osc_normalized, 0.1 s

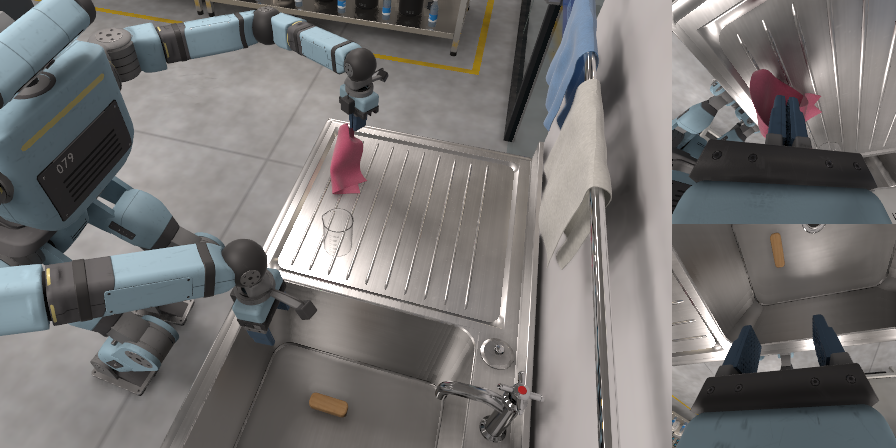R 702 -270 1025, 17 0 -98, 0 -100 0, 65. L 698 349 1015, 0 0 -100, 84 -55 0, 2. Camera 944 -663 1831, -19 62 -76, 96 29 0

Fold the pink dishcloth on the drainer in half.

[-0.040, 0.079, 0.012, 0.012, -0.040, 0.042, -0.38, 0.003, -0.012, 0.057, 0.000, 0.000, 0.126, 1.00]
